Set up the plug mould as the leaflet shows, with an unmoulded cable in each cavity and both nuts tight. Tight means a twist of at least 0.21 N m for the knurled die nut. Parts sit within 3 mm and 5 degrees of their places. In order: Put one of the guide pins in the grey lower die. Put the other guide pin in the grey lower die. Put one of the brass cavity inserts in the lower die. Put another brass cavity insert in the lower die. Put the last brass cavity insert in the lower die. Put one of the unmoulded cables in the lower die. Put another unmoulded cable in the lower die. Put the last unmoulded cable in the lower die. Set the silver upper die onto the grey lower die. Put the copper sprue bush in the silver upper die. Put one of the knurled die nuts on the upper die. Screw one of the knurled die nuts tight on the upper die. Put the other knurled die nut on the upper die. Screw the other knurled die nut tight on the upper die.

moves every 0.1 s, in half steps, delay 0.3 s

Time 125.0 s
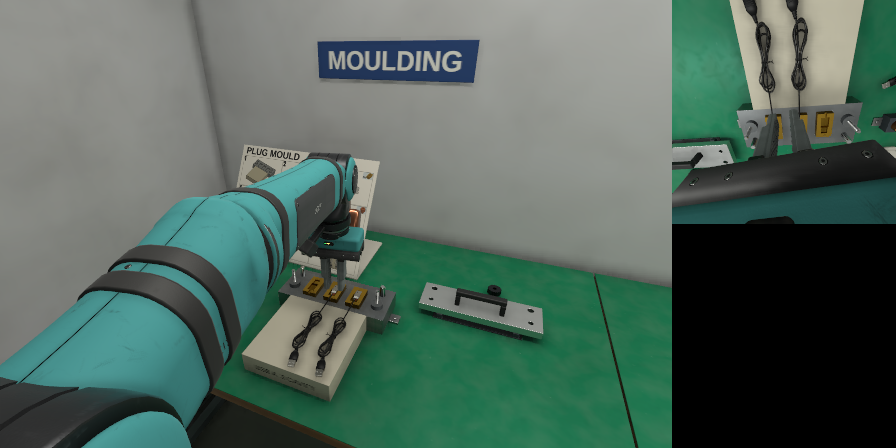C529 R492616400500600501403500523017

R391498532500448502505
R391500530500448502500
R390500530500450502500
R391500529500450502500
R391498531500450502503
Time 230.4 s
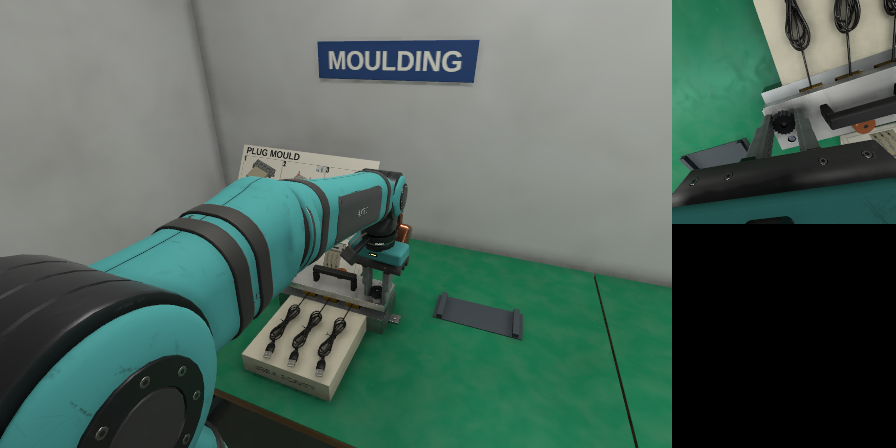C529 R516627404500600500413500550029

R502498499500510500500
R502498499500518500500
R499498498500526500500
R499498498500528500500
R499498498500522500500
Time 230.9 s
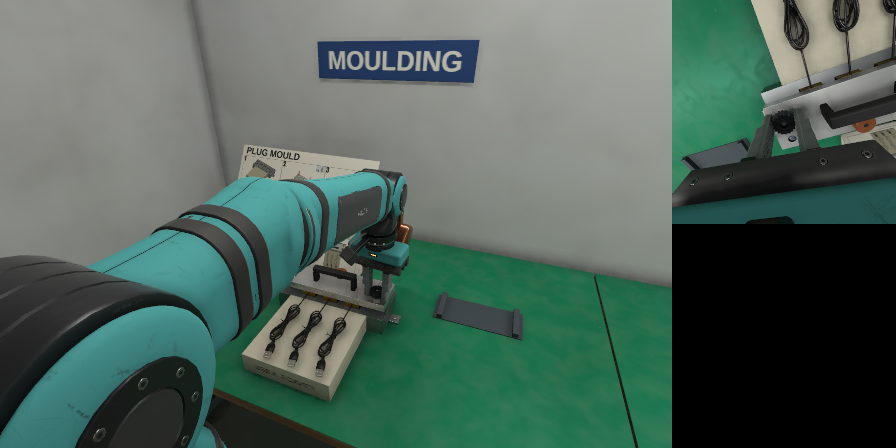C529 R516627404500600500414500552028

hold
hold
hold
hold
R500498497500510500500
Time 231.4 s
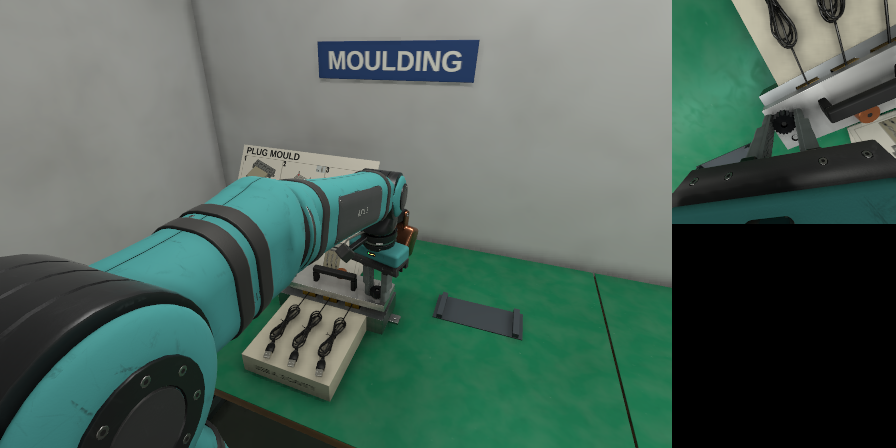C529 R516627404500600500422500563028

R500498497500520500500
R500498497500526500500
R500498497502528499500
R500498497501520499500
hold
R501498499500506500500
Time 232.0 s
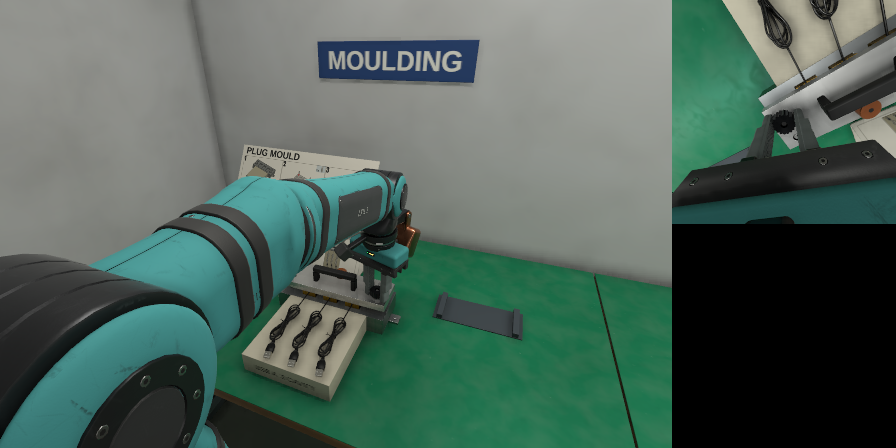C529 R516627404500600500427500569028

hold
hold
R501498499500516500500
R501498499500526500500
R501498498500526500500
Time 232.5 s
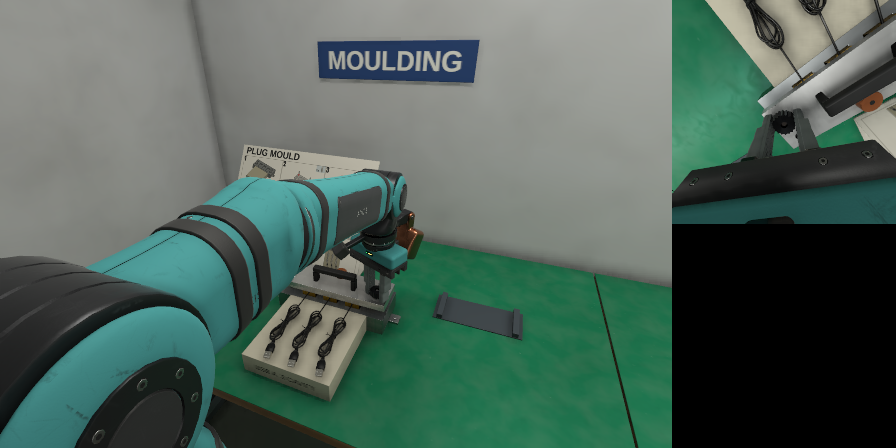C529 R516627404500600500433500574028

hold
R500498497500510500500
hold
hold
hold
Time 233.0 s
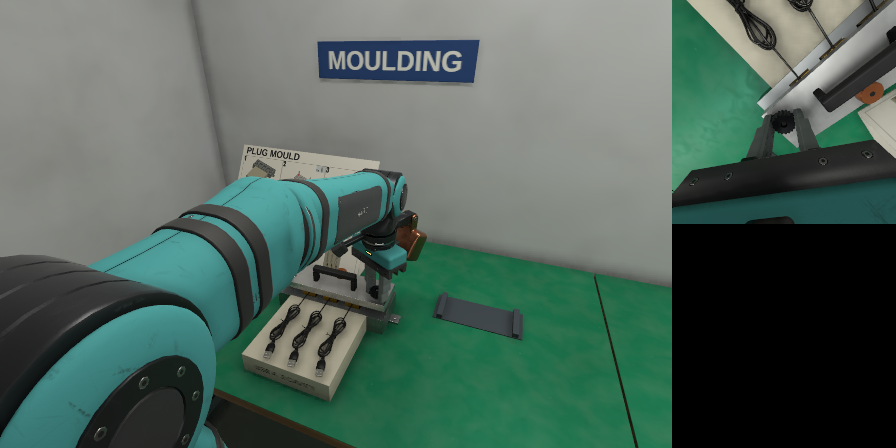C529 R516627404500600500441500581028

R500498497500516500500
R500498497500528500500
R499498497500528500500
hold
hold
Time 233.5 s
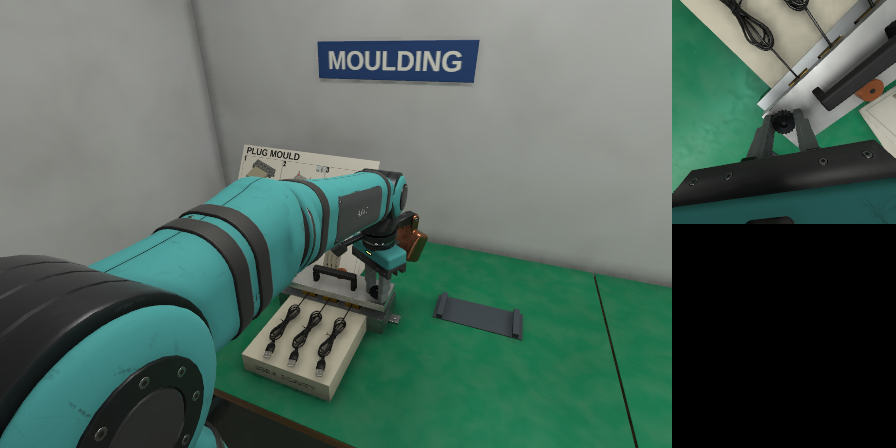C529 R516627404500600500444500583028

hold
R501498498
hold
R501498498500506500500
R501498498500516500500
R501498498500528500500
R501498498500526500500
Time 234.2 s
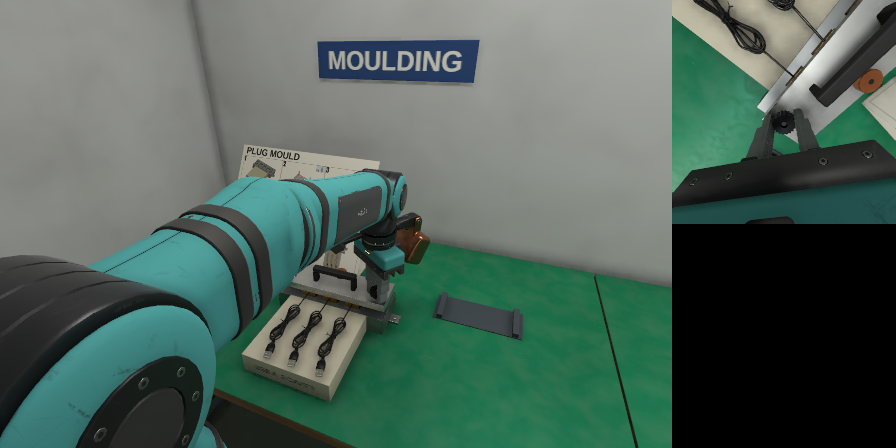C529 R516627404500600500453500588028

hold
hold
hold
hold
hold
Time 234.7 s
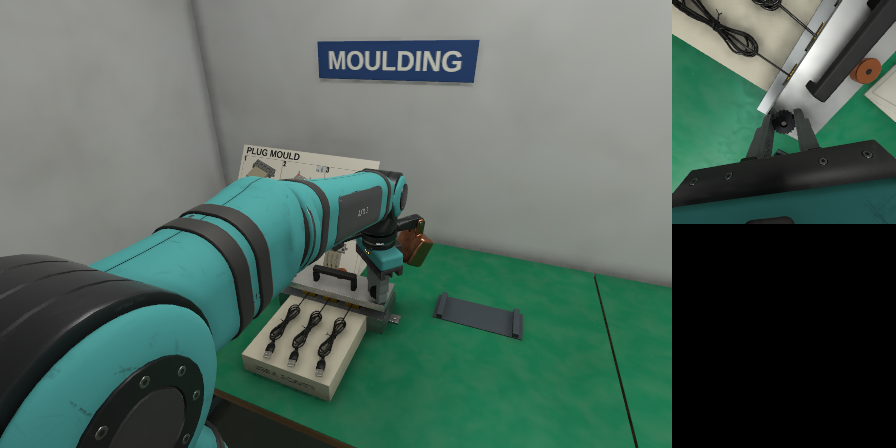C529 R516627404500600500463500593028

R499498497500502500518
hold
hold
hold
hold
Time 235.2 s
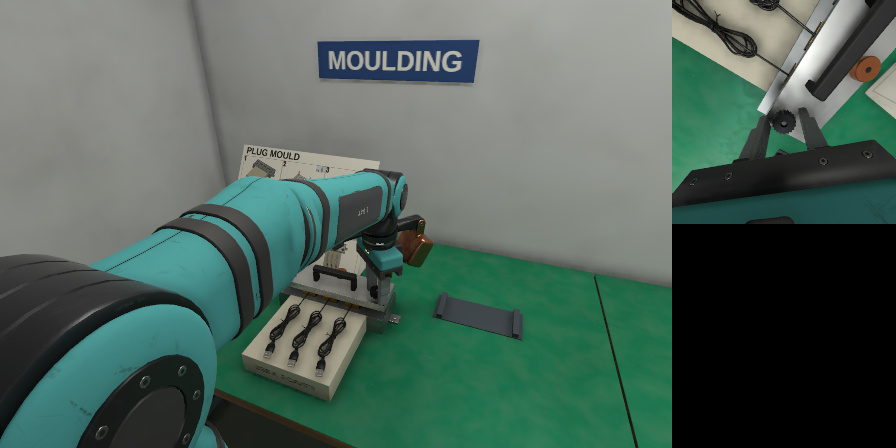C529 R516627404500600500464500593046

hold
R501494498500498500500
R500490500500494500500
R501480498500486500500
R501472498501476498500
R499460497501466498500
R499450497500458500500
R498444499500452500500
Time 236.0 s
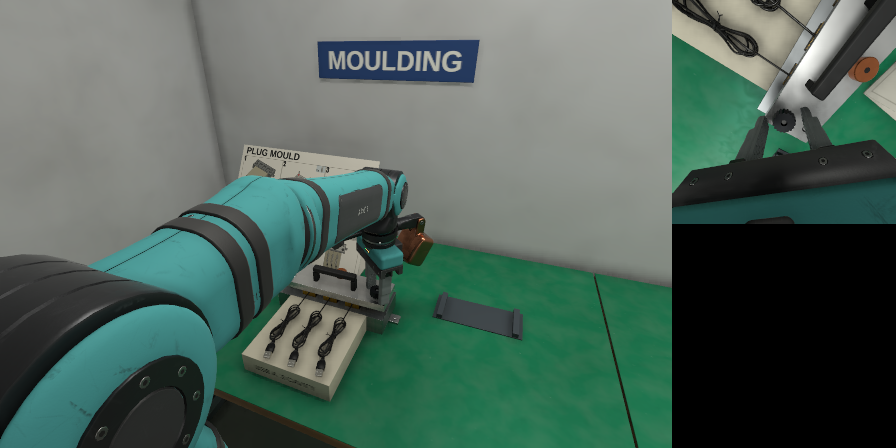C529 R516626404500600500461500592046

R498440499500450500500
R498440499500448500500
R498438499500448500500
R499440499500448500500
R499442499500448500500
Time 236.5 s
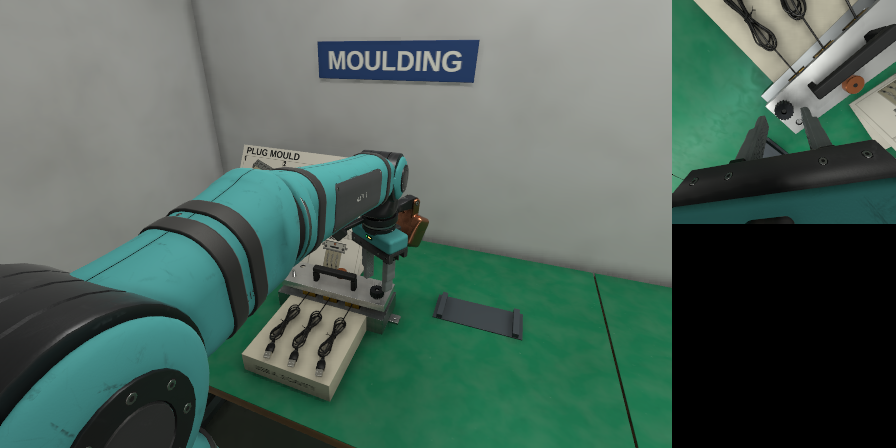C529 R516618404500600500439500579046

R499448498500454500500
R500456497500462500500
R501466497500472500500
R501476497500480500500
hold
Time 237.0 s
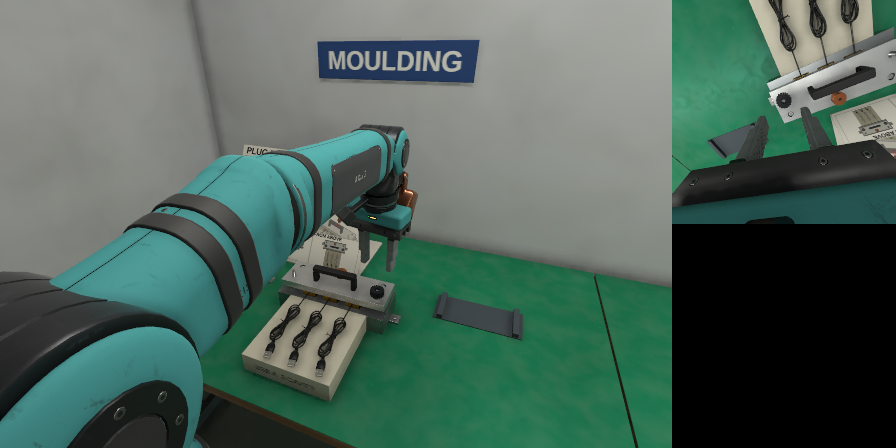C529 R516607404501600500416500554046

hold
hold
hold
hold
B501503500
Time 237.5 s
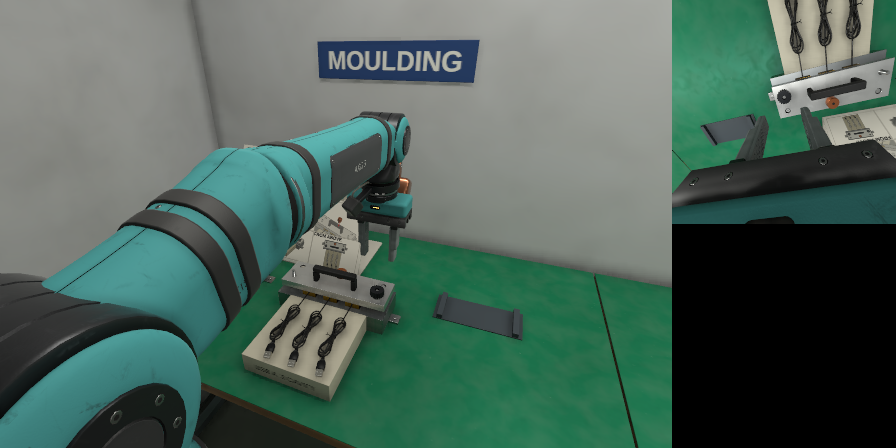C529 R516602404500600500409500542046

B504511500
B508522500
B511534500
B515544500
B518553500
B520558499
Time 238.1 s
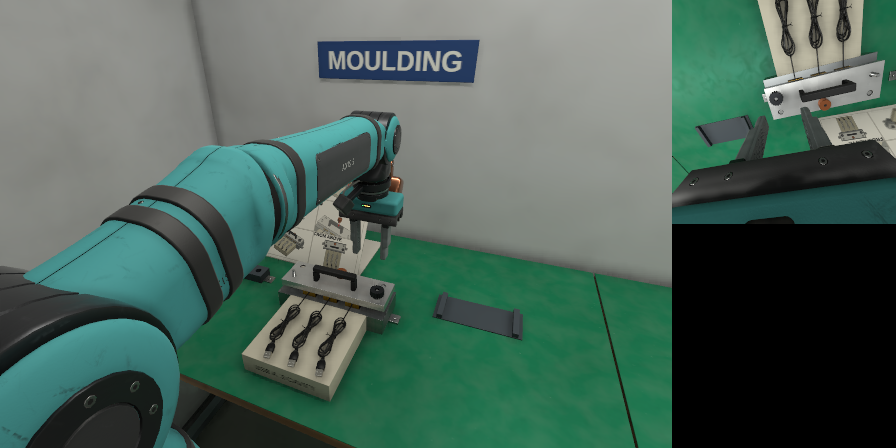C529 R510602406500600500409500542046

B521562499
B521563500
B521562500
B520558500
B518552500
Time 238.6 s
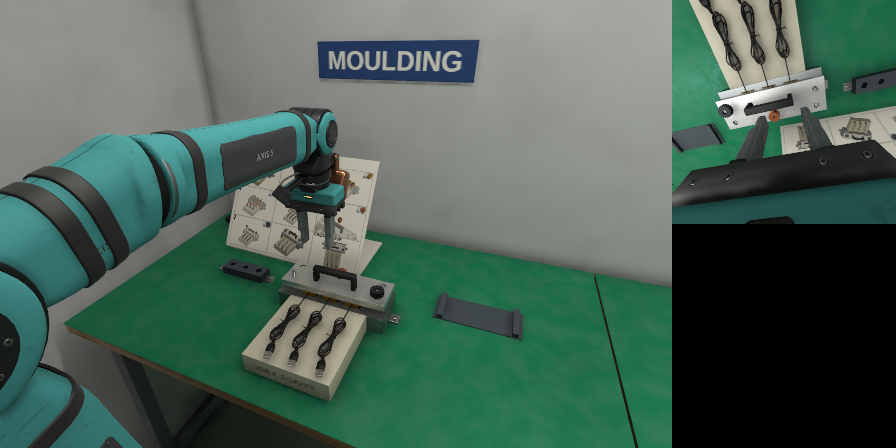C529 R482602418500600500409500542046

B515544500
B511533500
B507522500
B503510500
hold
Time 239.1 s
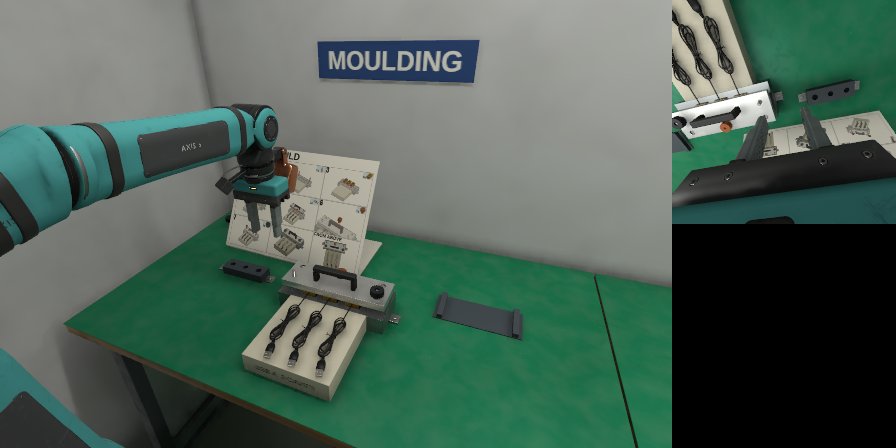C529 R455602430501600500409501542046

hold
hold
hold
R496498500500496500500
R494498501500492500500
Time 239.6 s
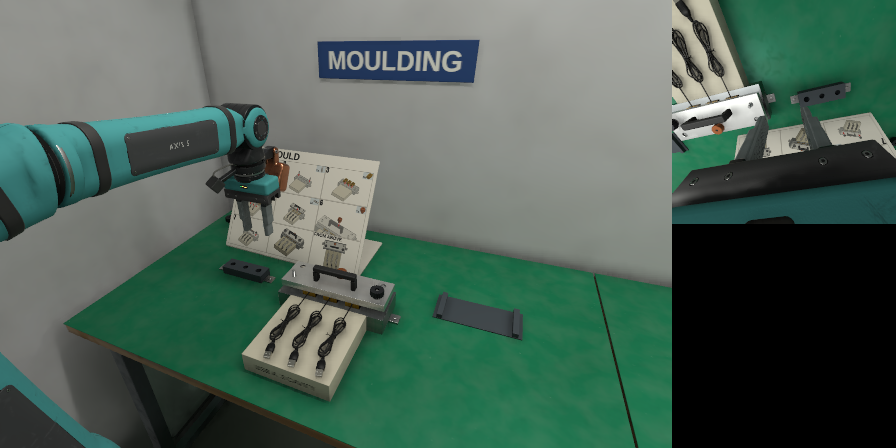C529 R452602431500600500409500542046

R486498504500484500500
R479498507500476500500
R472498512500466500500
R465498515500458500500
R462498519500452500500
R458498522500448500500
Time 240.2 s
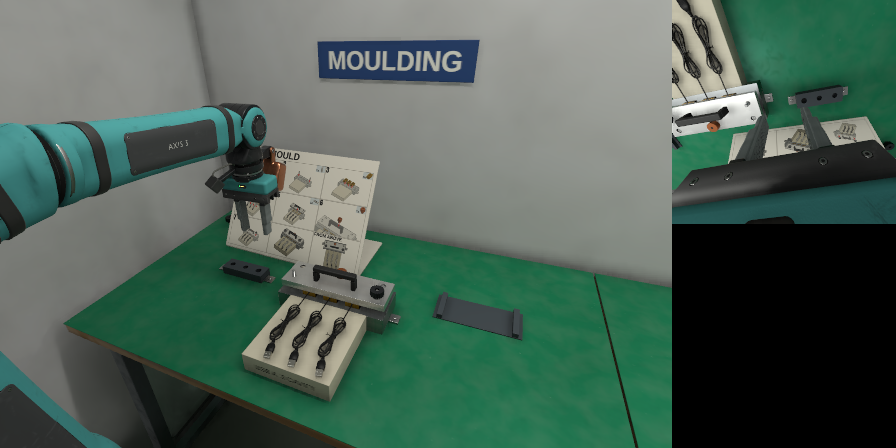C529 R450602432500600500407500536046

R457498521500446500500
R456498522500446500500
R455498520500446500500
R456496521500446502500
R456498520500446502500
